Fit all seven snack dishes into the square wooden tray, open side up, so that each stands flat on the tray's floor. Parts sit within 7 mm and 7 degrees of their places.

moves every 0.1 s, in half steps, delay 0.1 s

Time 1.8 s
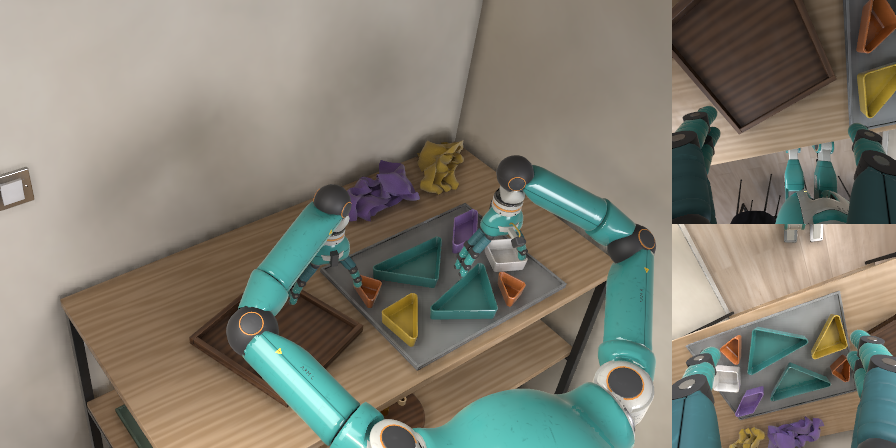C541 R610799574500600500406500466126t500425646i512574647m488574647e676774564 L521813561500600500594500534126t500575645i512426647m488426647e488782500

hold
B502501504
B506504516
B512509532
B518513546
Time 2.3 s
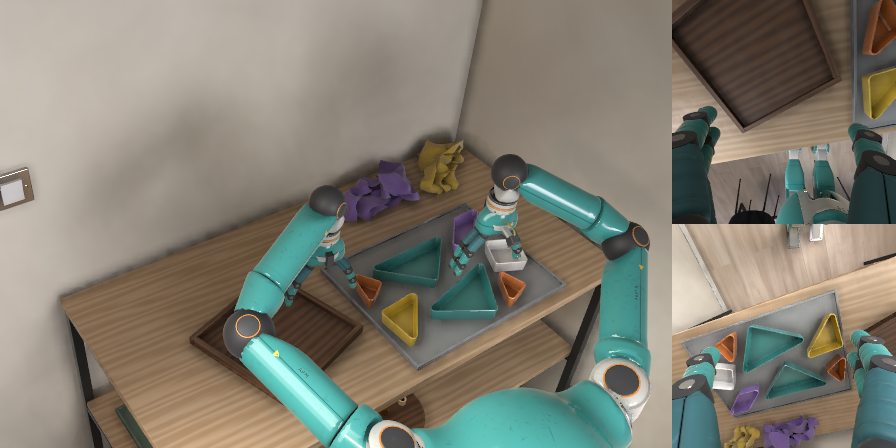C541 R602798575500600500408500462126t500425646i512574647m488574647e667774568 L514813558500600500592500538126t500575645i512426647m488426647e483782496

B523516557
B526518565
B527519569
B526519568
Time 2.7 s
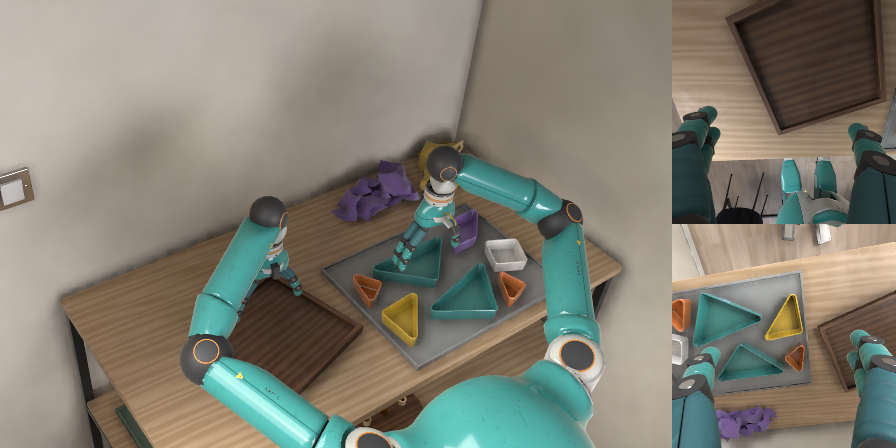C541 R565799579500600500417500445126t500425646i512574647m488574647e632774584 L482813545500600500583500555126t500575645i512426647m488426647e464782477

B525518564
B522516556
B518513545
B512508531
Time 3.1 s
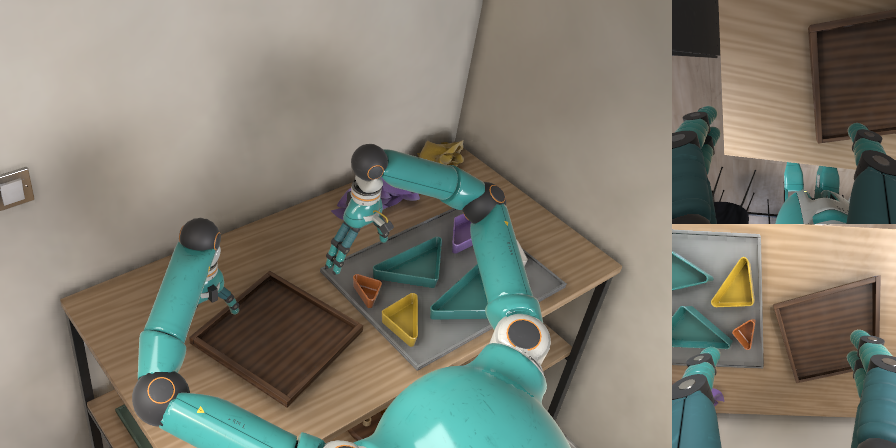C541 R532799575500600500428500431126t500425646i512574647m488574647e597774592 L457813528500600500572500569126t500575645i512426647m488426647e451782458

B506504516
hold
hold
hold
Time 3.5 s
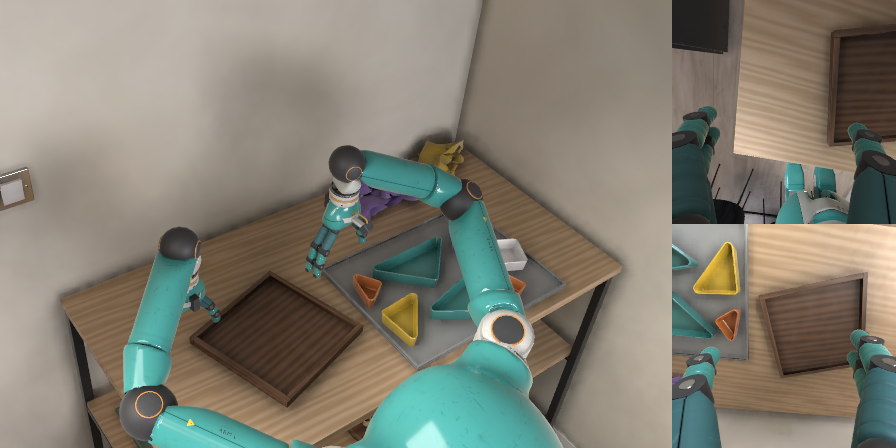C541 R528798574500600500430500429126t500425646i512574647m488574647e592774593 L454813524500600500570500571126t500575645i512426647m488426647e449782455

hold
Rt500501500i500499500m500499500
R504502501500504500500t500509500i500491500m500491500 L499500497
R511506502500508500500t500512500i500488500m500488500e519494501 L501498496e500488490
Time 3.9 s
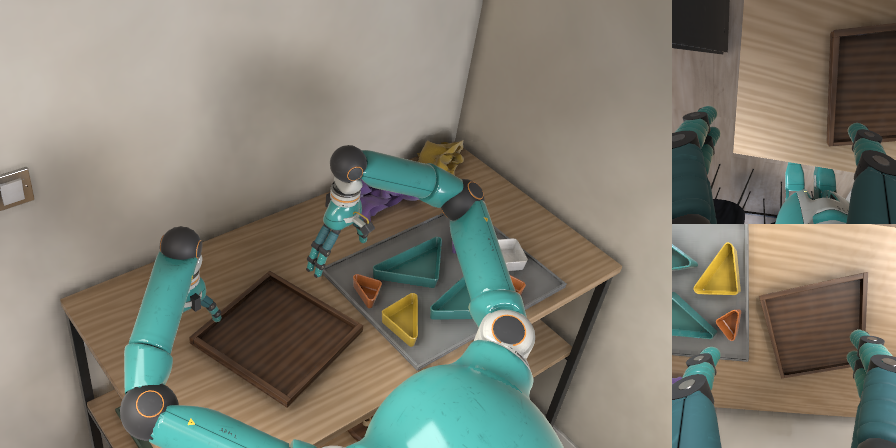C541 R528799574500600500429500430126t500428646i512571647m488571647e592774593 L454813524500600500570500571126t500575645i512426647m488426647e449782455

R517510504499510502500t500511500i500489500m500489500e529490503 L501498491e502486487
R522512503499510502500t500508499i500490499m500490499e534492504 L501500488e500490486
R524514504499510502500t500507500i500489500m500489500e538492502 L501502488e499490484
R525516505499512502500t500506500i500489500m500489500e542492502 L498500489e501488484
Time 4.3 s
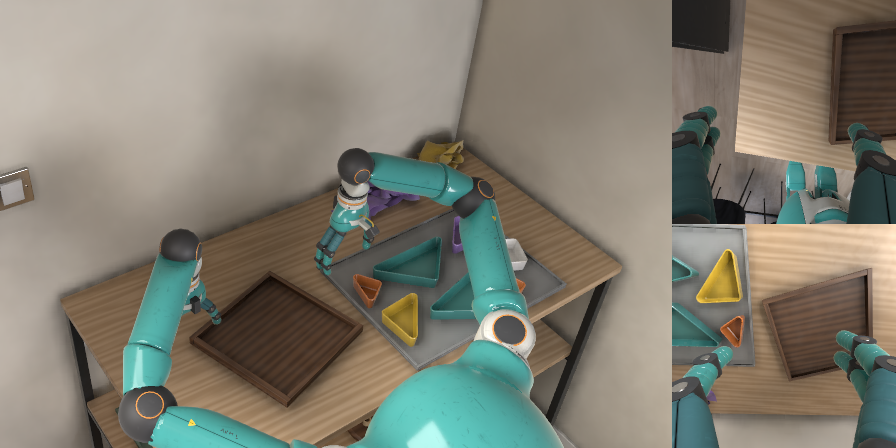C541 R533801575499600500424499436099t500441646i512556647m488556647e599772594 L454813522500600500570500571126t500575645i512426647m488426647e449779451

R530520506499512502500t500506500i500488500m500488500e542498502 L499500487e500490483
R533520505497512501500t500507500i500489500m500489500 L500500486e500490483
R534522506497514501500t500508500i500489500m500489500 L500502483e499492480
R534524506499514502500t500508500i500488500m500488500 L498500482e500490478
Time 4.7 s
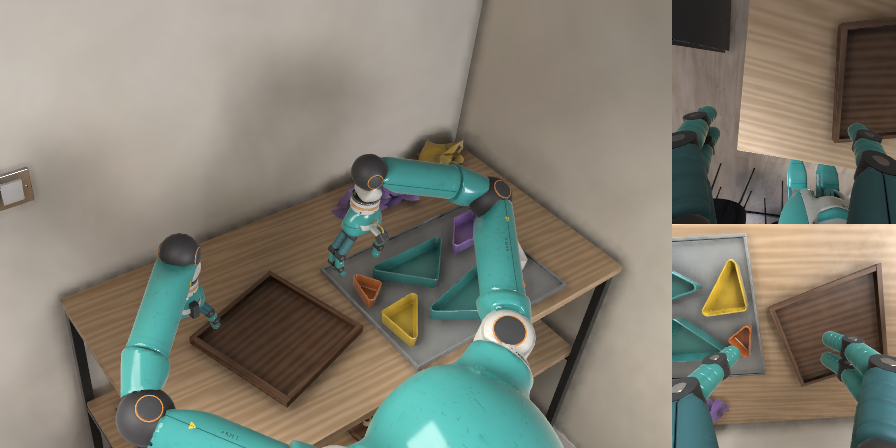C541 R540807576498600498417497445075t500450646i512541647m488541647e609773594 L453813518500600500570500571126t500575645i512426647m488426647e449777447

R536524508499514502500t500509500i500488500m500488500 L499500480e500490478
R538522509499514502500t500509500i500488500m500488500 L499498480e500490478
R540526508499514502500t500509500i500488500m500488500 L499500480e500492478
R542528509499516502500t500510500i500488500m500488500 L499502480
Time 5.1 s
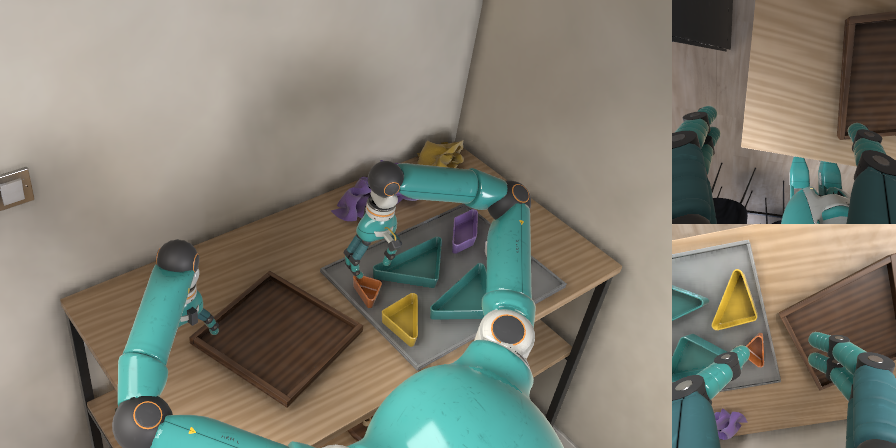C541 R548811578496600498412496453054t500459646i512529647m488529647e620775594 L453813514500600500570500571126t500575645i512426647m488426647e449775442

R542528509499516502500t500512500i500489500m500489500 L497500479
R542528509499516502500t500512500i500494500m500494500 L497498479
R543530508499516502500t500513500i500496500m500496500 L499498477
R543530508499516502500t500507500 L499498477
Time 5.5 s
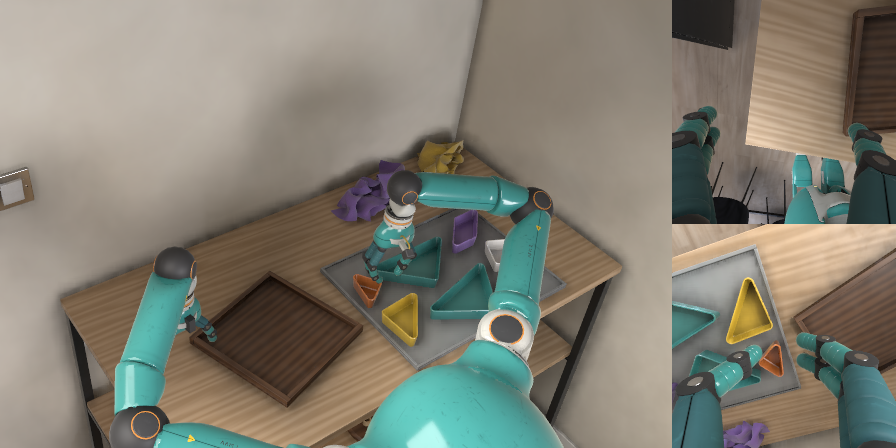C541 R557818580494600498407494464030t500473646i512520647m488520647e633777592 L453813510500600500570500571126t500575645i512426647m488426647e449775438

R544530506499514502500t500507498i500493498m500493498 L499500477
R544528506499514502500t500504500i500499500m500499500 L500500478
R546526507499516502500t500506499i500496499m500496499 L499500480
R545526509499516502500t500512496i500493497m500493497 L499500480
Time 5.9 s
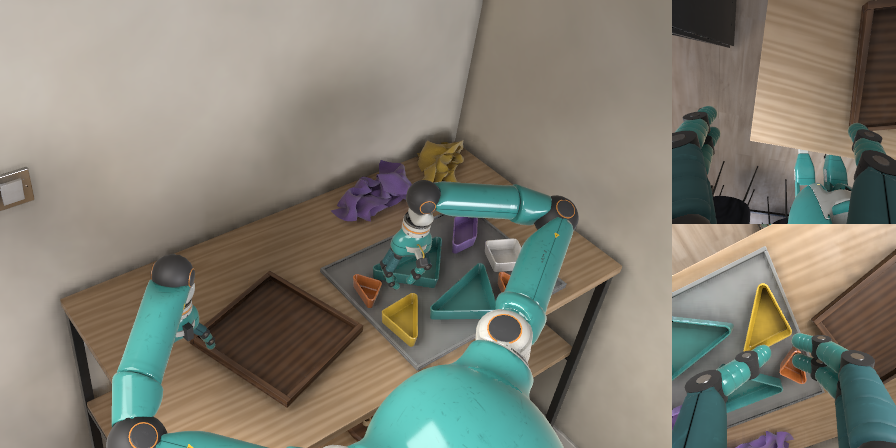C541 R567824581493600498403492476020t500480645i512516646m488516646e645778586 L453813505500600500570500571126t500575645i512426647m488426647e449775433

R540528508499516502500t500501500i500502500m500502500 L498500482
R536530508500514500500 L498500482
R533532508500514500500 L498500482
R530532506501514503500 L499500480
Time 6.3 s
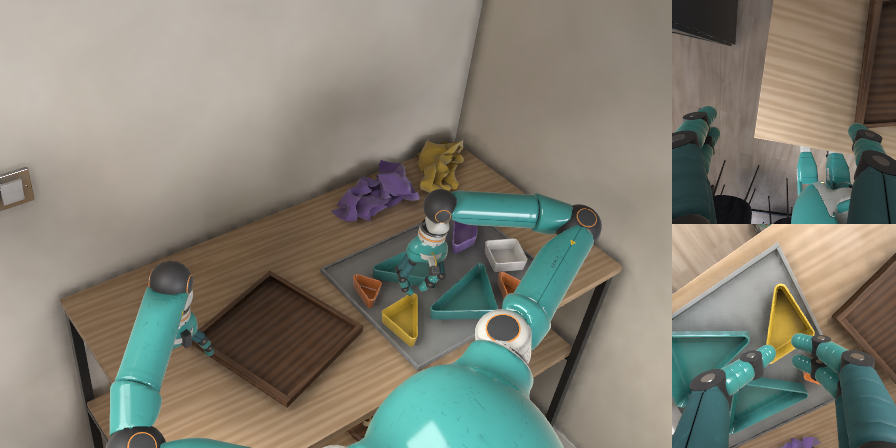C541 R575831583492600499401492487018t500482645i512517646m488517646e655778580 L452813501500600500570500571126t500575645i512426647m488426647e449775429

R525532505501514503500 L500500483
R518532505499512502500 L500500486
R508532506499512502500 L500502486
R501530503502512501500 L497500486
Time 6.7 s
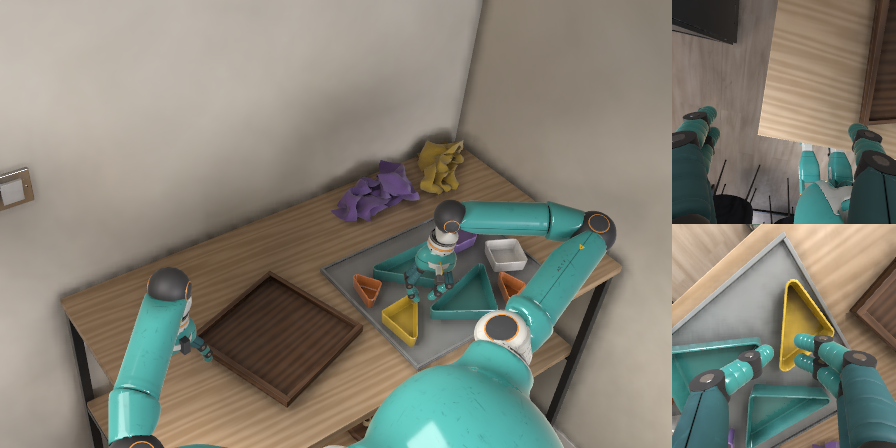C541 R579838584490599499401490497020t500481645i512518646m488518646e660777576 L452813497500600500570500571126t500575645i512426647m488426647e449775425

R497528501502512501500 L499500487
R497524501499510502500 L501502488
R497518501499510502500 L500500493
R499514502502508501500 L499500494
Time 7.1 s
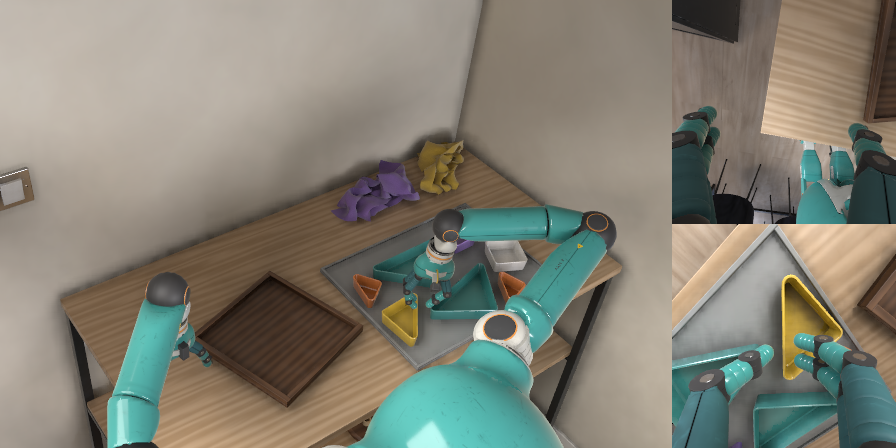C541 R579844584489599500401489505020t500481645i512518646m488518646e659778576 L452813495500600500570500571126t500575645i512426647m488426647e450776423

R499508502502504501500
hold
hold
R500506500
R498512499499500502500
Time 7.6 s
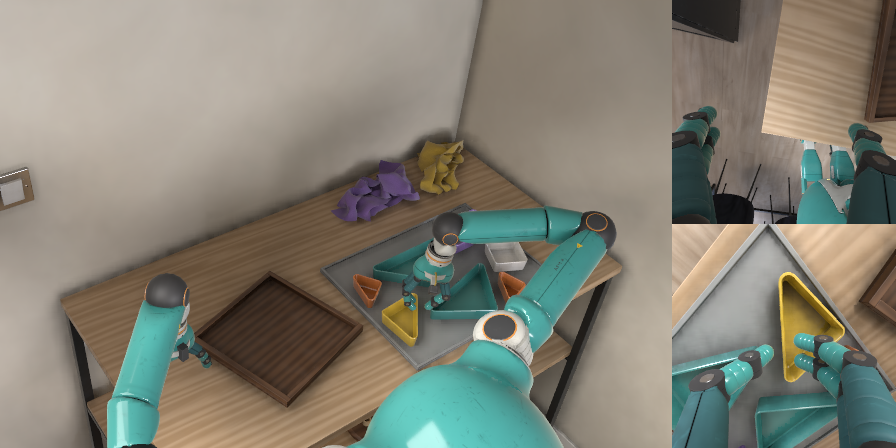C541 R579845584488599501401488507020t500481645i512518646m488518646e659778576 L452813494500600500570500571126t500575645i512426647m488426647e450776422

R498518499
R498522499501500503500
R498526499
R498526499499500502500
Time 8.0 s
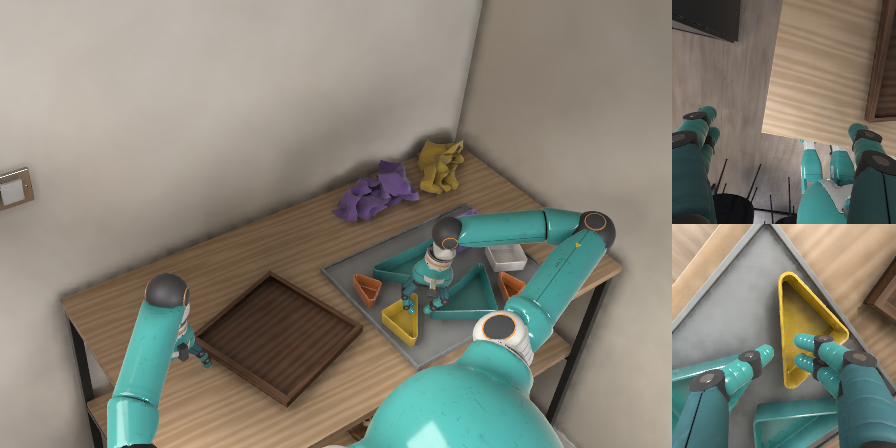C541 R578849584487599501401487507020t500481645i512518646m488518646e659778576 L452813494500600500570500571126t500575645i512426647m488426647e450776422

R498526499
R498524499501500503500
R498518499
R498514499501502503500
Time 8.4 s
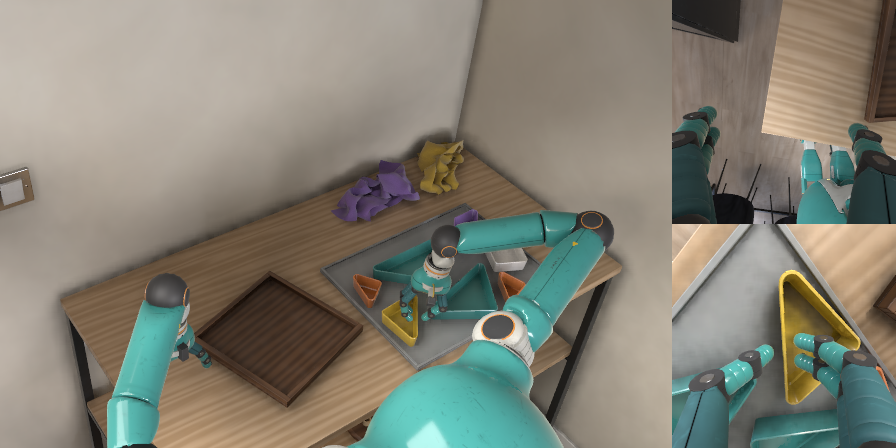C541 R578855584485599501401485507020t500481645i512518646m488518646e659778577 L452813494500600500570500571126t500575645i512426647m488426647e450776422

hold
R500502500
hold
hold
Rt500504500i500496500m500496500
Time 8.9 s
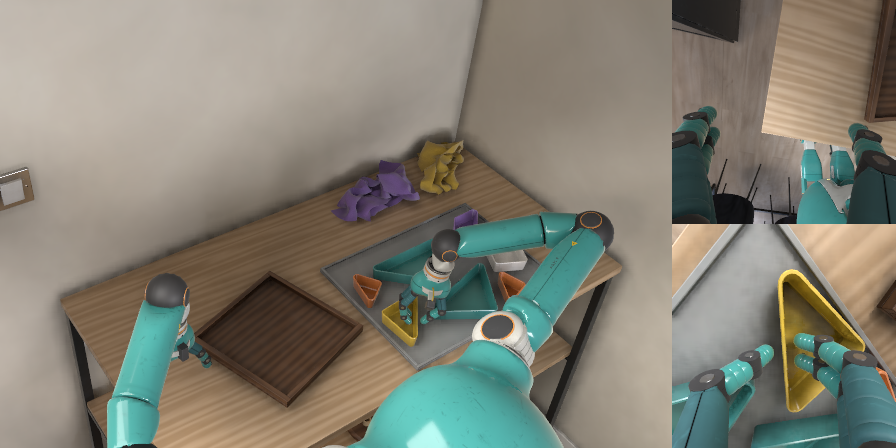C541 R578856584484599501402484508020t500481645i512518646m488518646e659778577 L452813494500600500570500571126t500575645i512426647m488426647e450776422

hold
Rt500504500i500496500m500496500
Rt500504500i500496500m500496500
Rt500504500i500496500m500496500
Rt500504500i500496500m500496500
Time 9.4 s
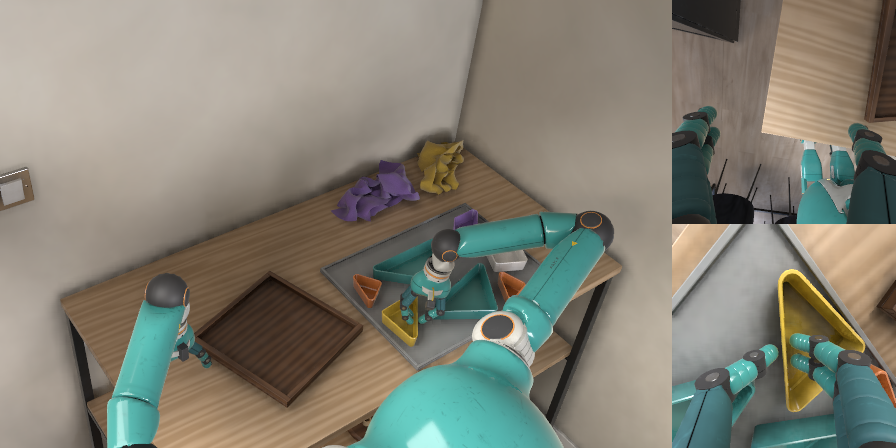C541 R578856584484599501402484508009t500487645i512512646m488512646e659778577 L452813494500600500570500571126t500575645i512426647m488426647e450776422

Rt500504500i500496500m500496500
Rt500504500i500496500m500496500
Rt500504500i500496500m500496500
Rt500502500i500495500m500498500
Rt500509496i500493497m500493497
Rt500519489i500485492m500485492
Rt500527482i500479488m500479488
Rt500526483
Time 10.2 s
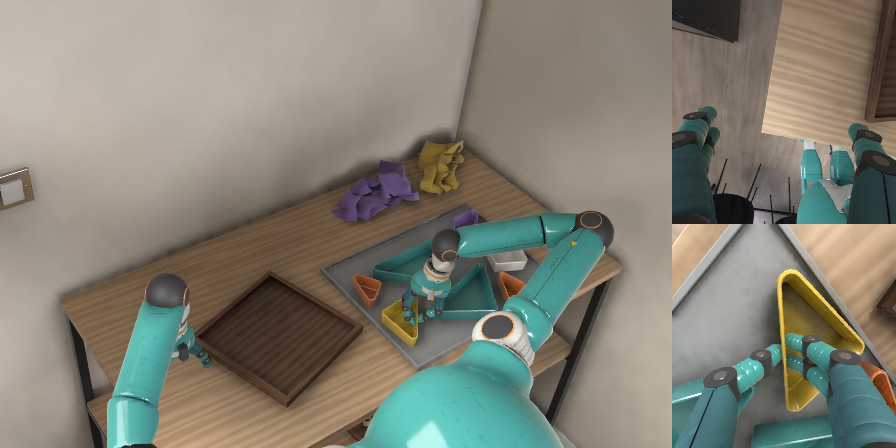C541 R578856584485599501402484508000t500492645i512507646m488507646e659778577 L452813494500600500570500571126t500575645i512426647m488426647e450776422

Rt500526484m500479489
hold
hold
R500494500
R500486500
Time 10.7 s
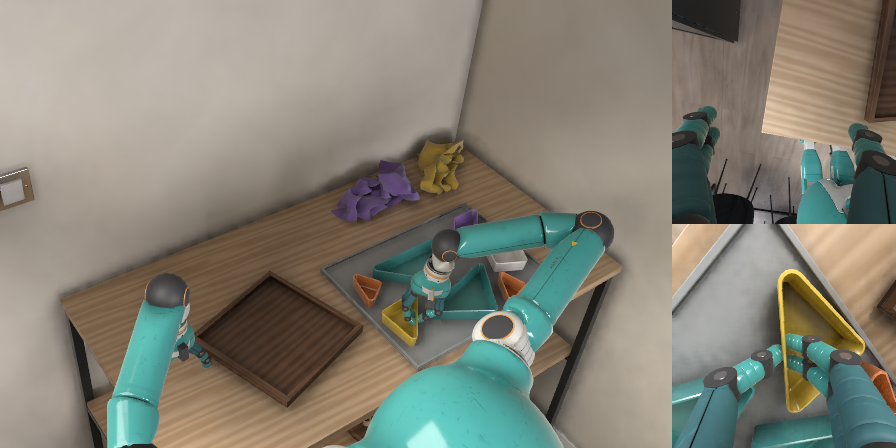C541 R578856584484599501402484508000t500493644i512507646m488507646e659778577 L452813494500600500570500571126t500575645i512426647m488426647e450776422

R500478500
R498474499
R498472499
R498470499
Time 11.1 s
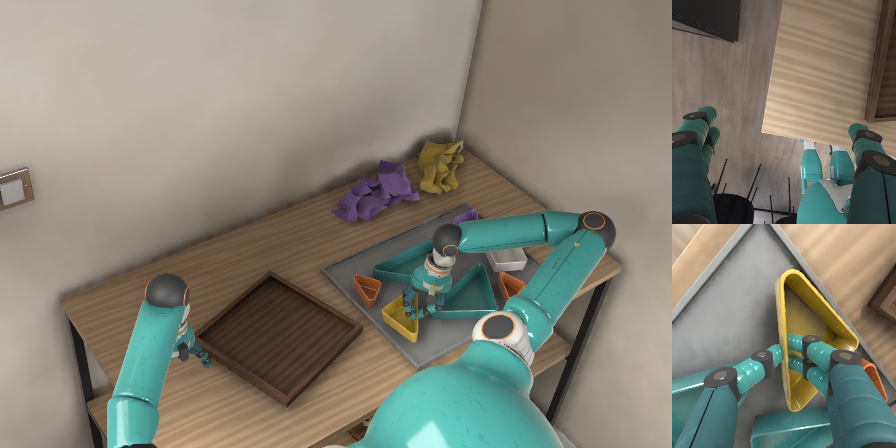C541 R578850584485599501402485508000t500493644i512507646m488507646e660778576 L452813494500600500570500571126t500575645i512426647m488426647e450776422

R500470500
R500472500
R500478500
R501484503
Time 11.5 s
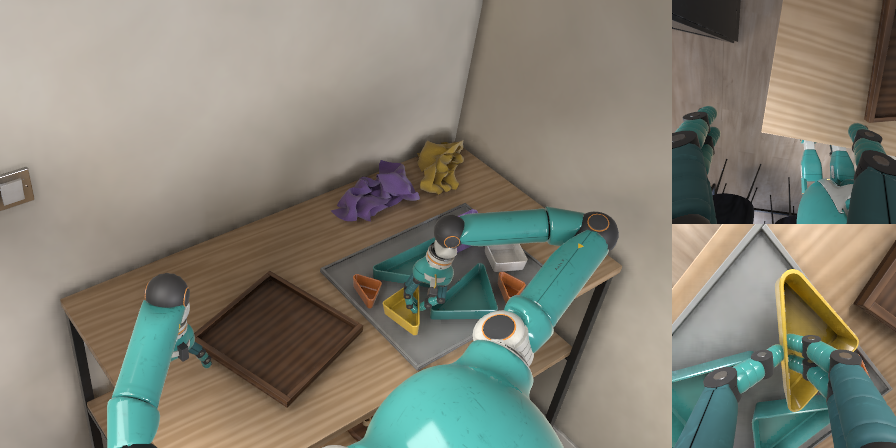C541 R578845584485599501402485508000t500493644i512507646m488507646e660777575 L452813494500600500570500571126t500575645i512426647m488426647e450776422

hold
R500496500
hold
hold
R492498497500492500500
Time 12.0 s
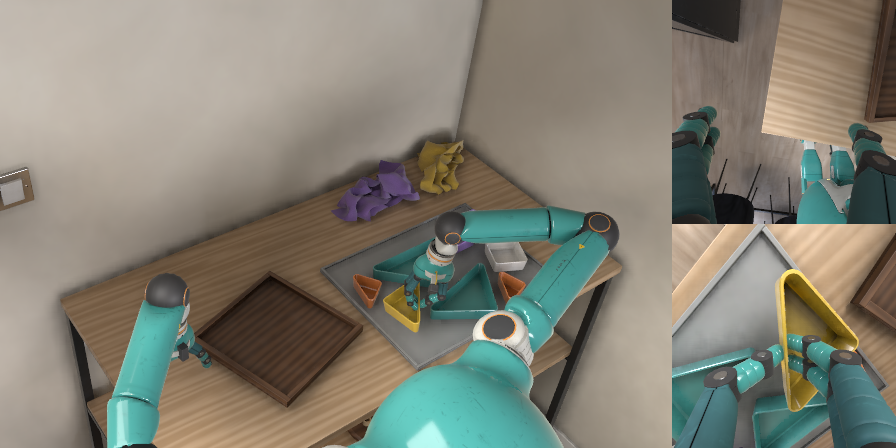C541 R578843584485599501402485508000t500493644i512507646m488507646e661777575 L452813494500600500570500571126t500575645i512426647m488426647e450776422

R487496494499482502500t500525485i500479488
R482494490501480503500
R478492490501478503500
R473492486499476502500
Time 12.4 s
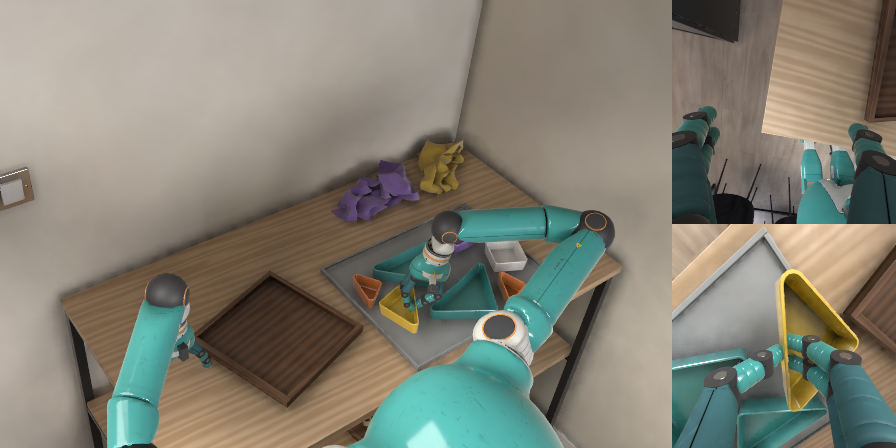C541 R574842582483599498402483493000t500493644i512507646m488507646e658778578 L452813494500600500570500571126t500575645i512426647m488426647e450776422

R470492484499476502500
R465492484501474503500
R461494483501472503500
R459494482499472502500
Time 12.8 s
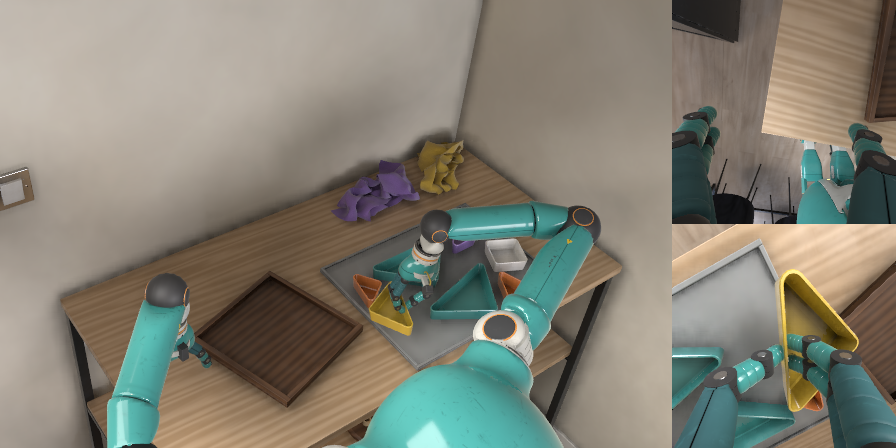C541 R566841578483598495405482474000t500493644i512507646m488507646e651780583 L452813494500600500570500571126t500575645i512426647m488426647e450776422

R456496480498472503500
R453496477499470504500
R451498476499468504500e448506527
R448498477498468503500e439504526
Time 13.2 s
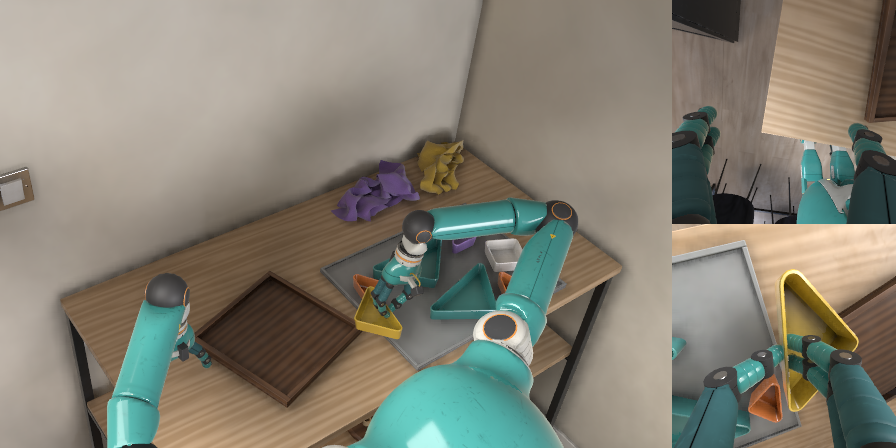C541 R556840573483598490414480453000t500493644i512507646m488507646e640782590 L452813494500600500570500571126t500575645i512426647m488426647e450776422

R446498476499468502500
R446498476499468502500
R446496476498468503500
R445498474498468503500
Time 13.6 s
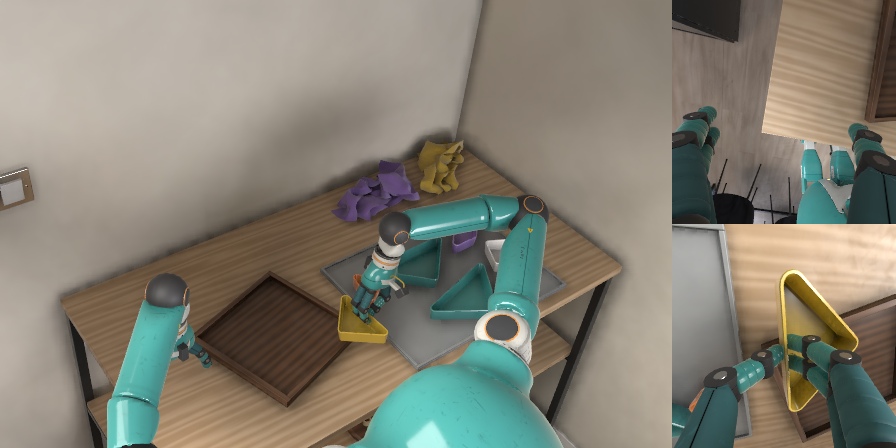C541 R544840568485598484429478433000t500493644i512507646m488507646e626784596 L452813494500600500570500571126t500575645i512426647m488426647e450776422

R444500472498466503500
R444500472498466503500
R446500473498468503500e429508505
R445500474499468502500e428506502
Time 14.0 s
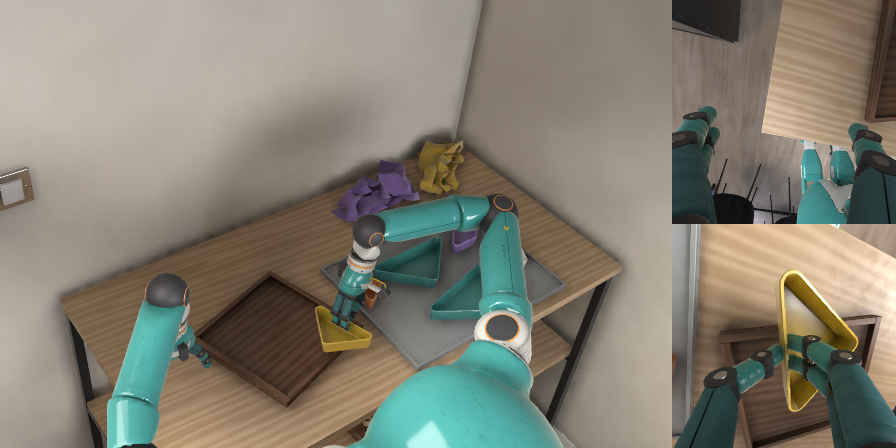C541 R532840562488597479448476418000t500493644i512507646m488507646e610787598 L452813494500600500570500571126t500575645i512426647m488426647e450776423

R445502474499468502500e428510499
R445502474498470503500e428510495
R445500474496470502500
R448500474497470501500
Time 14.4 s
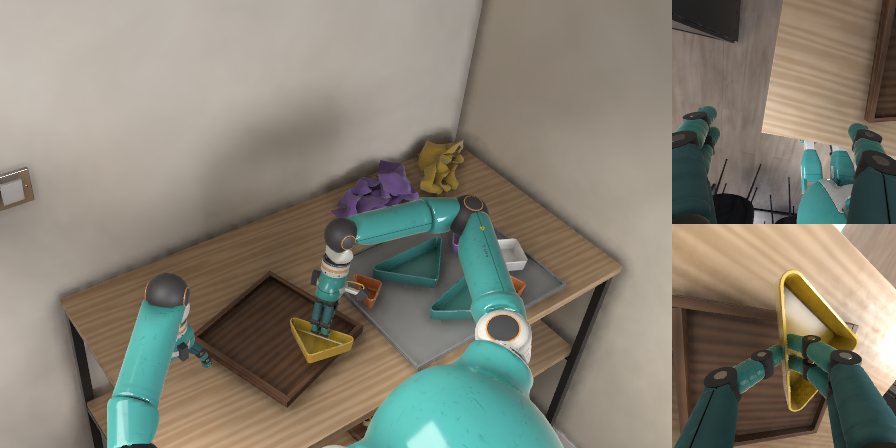C541 R520840556492597475470474408000t500493644i512507646m488507646e594789597 L452813494500600500570500571126t500575645i512426647m488426647e450776422

R449498475499470502500
R451498476499472502500
R453498480497474501500
R456502482497474501500
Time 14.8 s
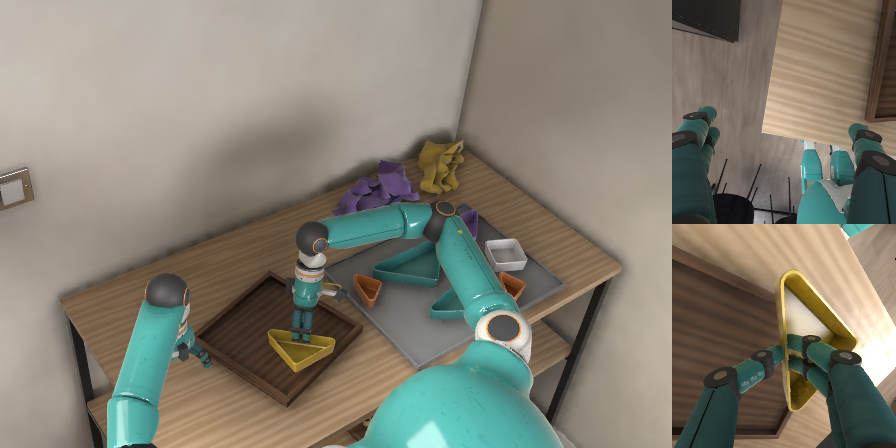C541 R509840551498596472491472404000t500493644i512507646m488507646e579792593 L452813494500600500570500571126t500575645i512426647m488426647e450776422

R462506481499476502500
R470514484499478502500
R476520489499480502500e467508485
R486524495497484501500e478508490
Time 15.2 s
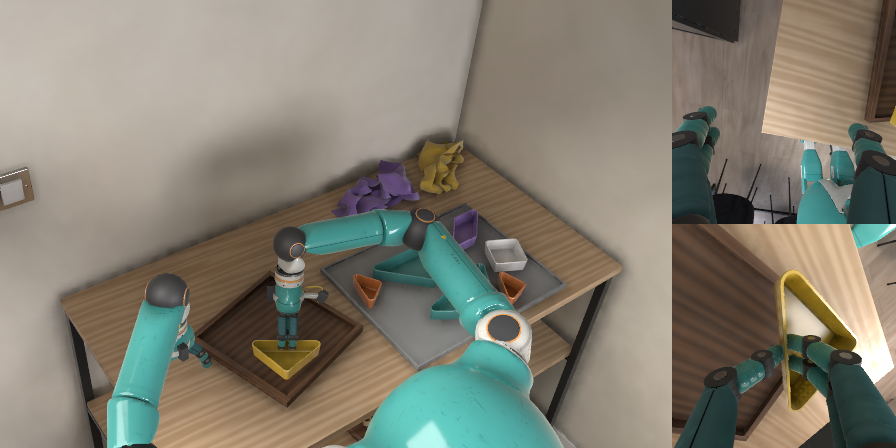C541 R502844547503596471508471405000t500493644i512507646m488507646e570794590 L452813494500600500570500571126t500575645i512426647m488426647e450776422

R496524499499486502500
R500524500
R500518500500498500500
hold
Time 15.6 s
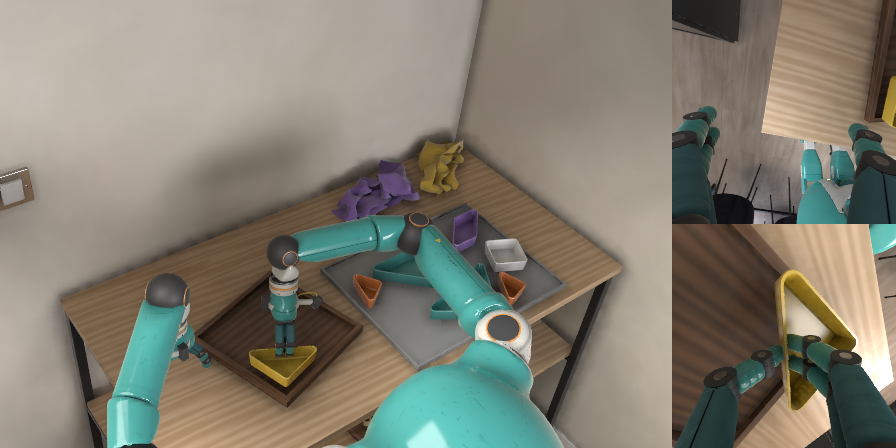C541 R501849547504596471514471405000t500493644i512507646m488507646e569796589 L452813494500600500570500571126t500575645i512426647m488426647e450776422

R500502500
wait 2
Rt500524486i500478488
R502502501498500499500
R502506501
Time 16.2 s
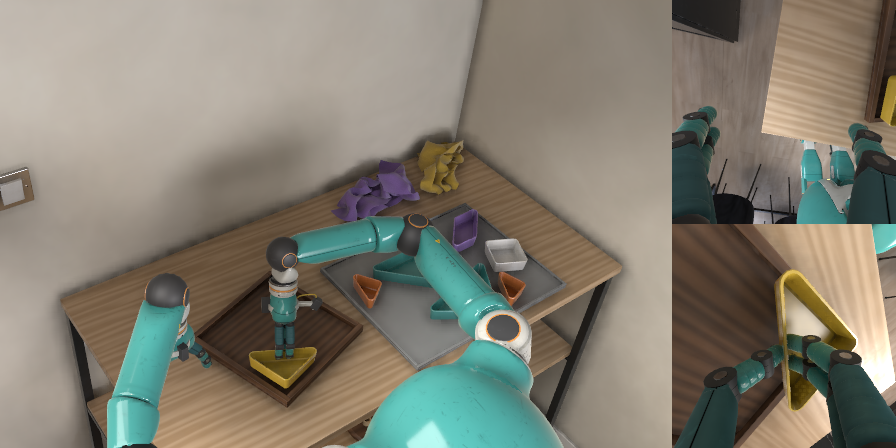C541 R501849547505595471514470406000t500493644i512507646m488507646e569797589 L452813494500600500570500571126t500575645i512426647m488426647e450776422

R501508503
R501508503498500499500
R500510500
R501510498
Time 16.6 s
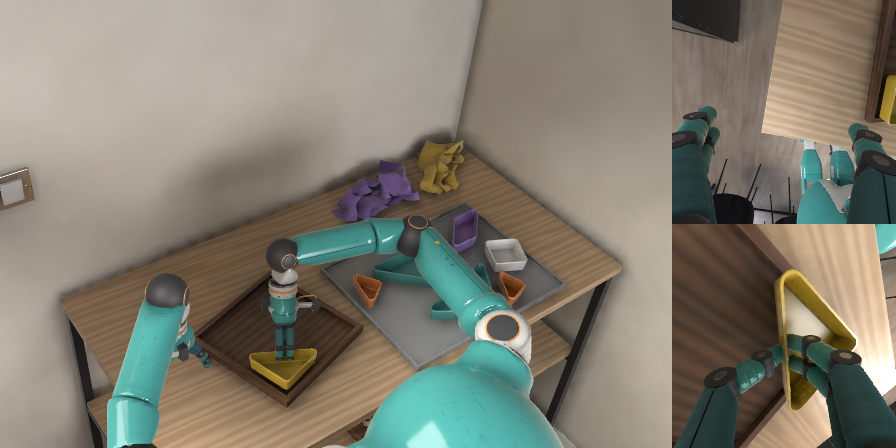C541 R501851548505595470513470406000t500493644i512507646m488507646e569798589 L452813494500600500570500571126t500575645i512426647m488426647e450776422

R501510498
R500510500
R500510500
R500510500
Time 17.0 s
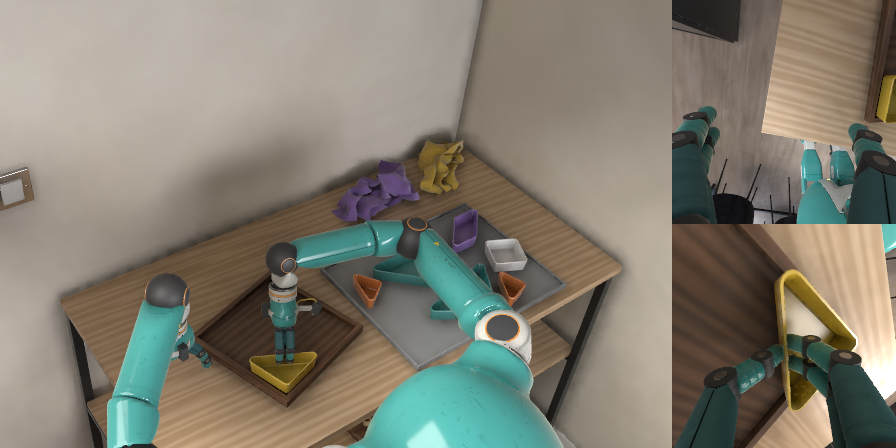C541 R501854547505595470513470406000t500493644i512507646m488507646e569800589 L452813494500600500570500571126t500575645i512426647m488426647e450776422

R500508500
R500504500
R500502500
R500502500
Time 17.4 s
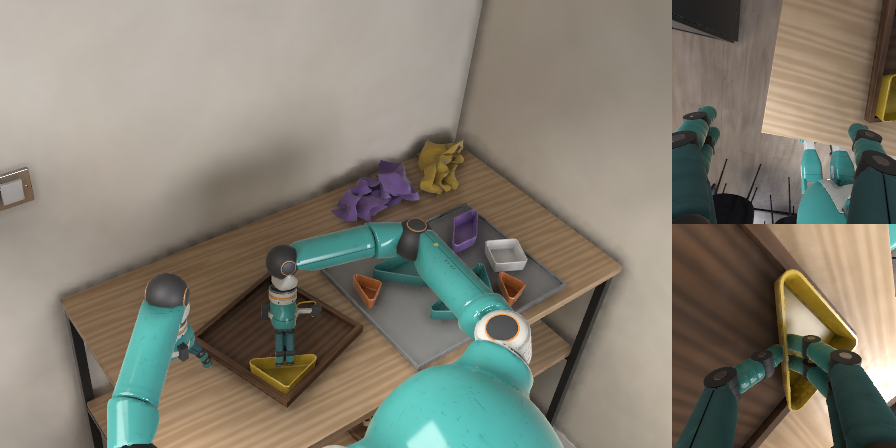C541 R501855547505595470513470406000t500493644i512507646m488507646e569800589 L452813494500600500570500571126t500575645i512426647m488426647e450776422

R500502500
R500502500
R500502500
R500504500
hold
R500500500
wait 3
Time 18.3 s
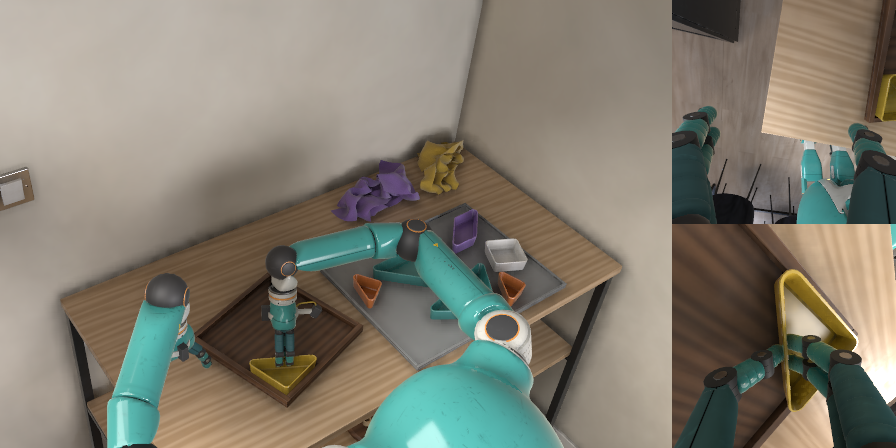C541 R501855547505595470514470406000t500493644i512507646m488507646e569801589 L452813494500600500570500571126t500575645i512426647m488426647e450776422

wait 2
R502500501t500518490i500483491m500483492
Rt500506497i500494497m500494497
Rt500499500i500501500m500501500
Rt500498500i500502500m500502500
Rt500497500i500503500m500503500
Rt500496500i500504500m500504500
Rt500491501i500508500m500508500
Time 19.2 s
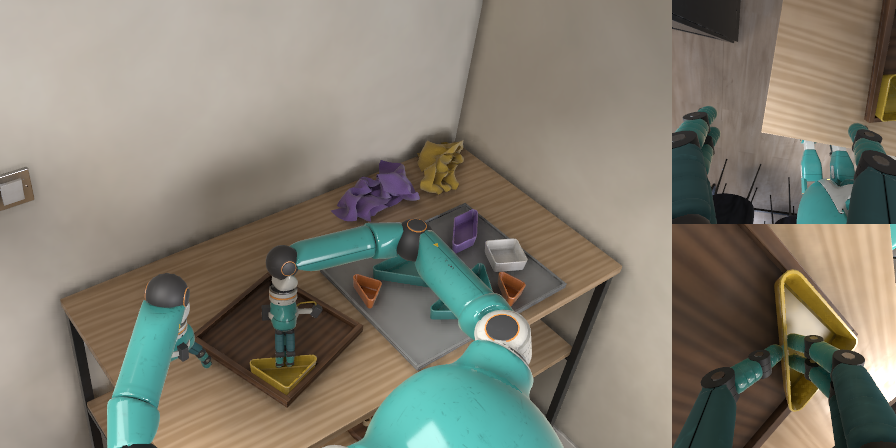C541 R502855548505595470513469406004t500490644i512510646m488511646e569801589 L452813494500600500570500571126t500575645i512426647m488426647e450776422

hold
hold
hold
Rt500499500
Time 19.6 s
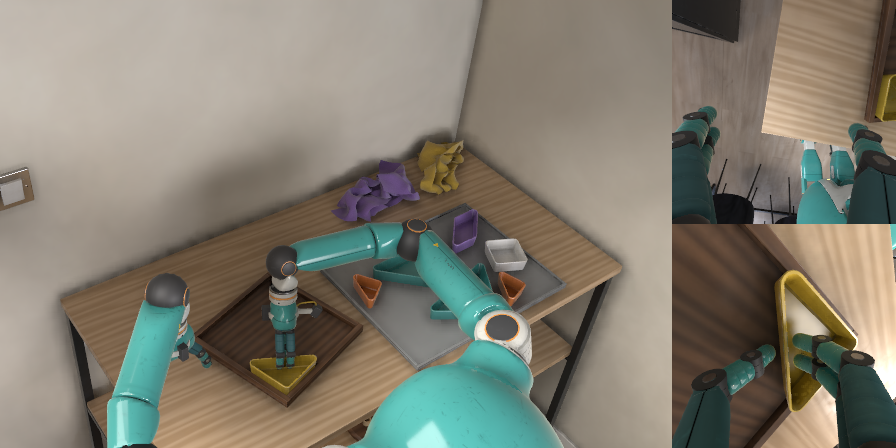C541 R502855548505595470513469406020t500481645i512518646m488518646e569801589 L452813494500600500570500571126t500575645i512426647m488426647e450776422

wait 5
R500492500t500491500i500509500m500508500
R500482500t500483500i500517500m500517500
R499474502t500476500i500524500m500524500
R498470503500502500500t500473500i500527500m500527500
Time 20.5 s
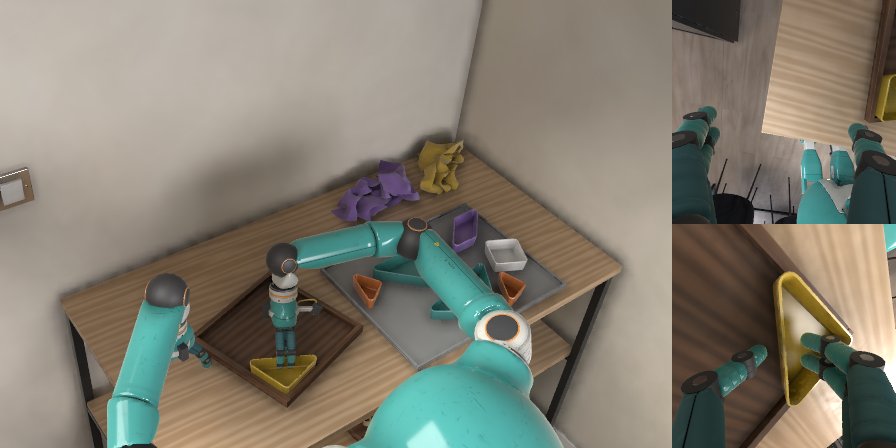C541 R502852548505595470513469406048t500467646i512532647m488532647e569799589 L452813494500600500570500571126t500575645i512426647m488426647e450776422

R498464503502508501500t500473500i500528500m500528500
R499460504502516501500t500472500i500525500m500524500
R504458505503520499500t500478501i500524500m500524500
R509458508503522499500t500485500
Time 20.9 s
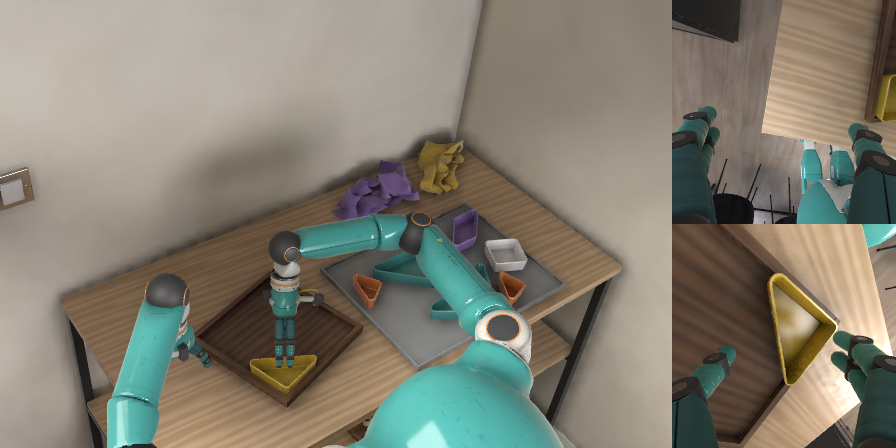C541 R502844549502596471504471404114t500433647i512564647m488564647e571795590 L452813494500600500570500571126t500575645i512426647m488426647e450776422

R523464513503524499500i500510499m500510499
R537472520503524499500t500495498e548472518
R547482523503526499500t500498499
R554490524503528499500m500501500
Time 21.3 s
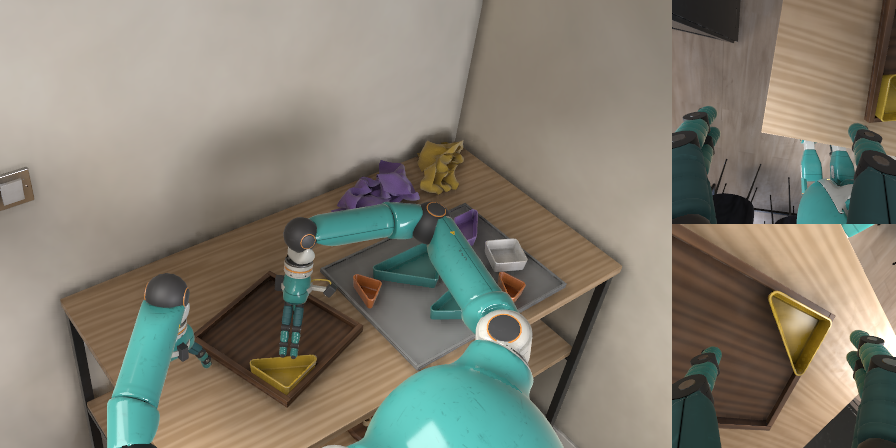C541 R509837553496596474485473405126t500425646i512574647m488573647e581789594 L452813494500600500570500571126t500575645i512426647m488426647e450775422

R558498528503528499500
R560500529503528499500
R563502528504530498500
R565502530504532498500
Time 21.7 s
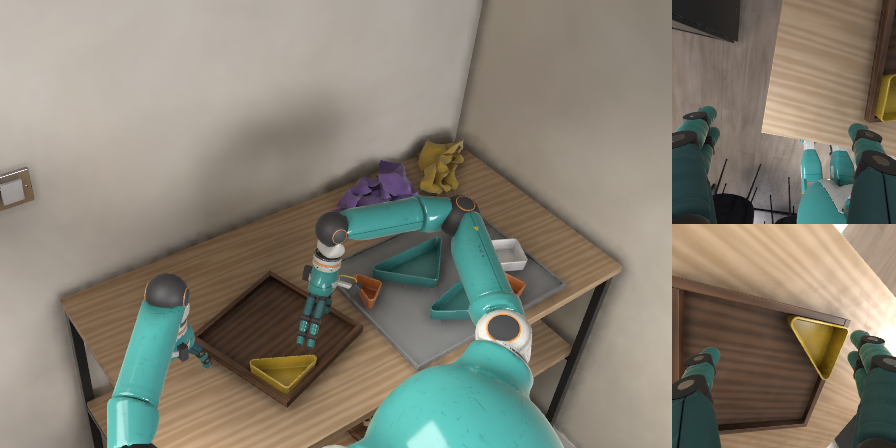C541 R522837559491597478464476410126t500425645i512574647m488574647e597788597 L452813494500600500570500571126t500575645i512426647m488426647e450776422

R566500531502532497500
R566500531502532497500
R567500529504532498500e582482493
R567500529504534498500e579478486
